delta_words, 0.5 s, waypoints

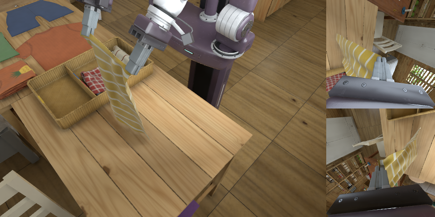R -226 381 579, -29 75 -59, 55 64 54, 2. L -79 383 424, -51 73 -45, -53 -68 -50, 2. Base. Camera 831, 0 79 61, 100 1 0

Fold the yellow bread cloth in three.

R left 40 up 2 near 38 tipnear 3 tipleft 3 close 2 L left 40 up 3 near 39 tipnear 2 tipleft 2 close 1 B500500500
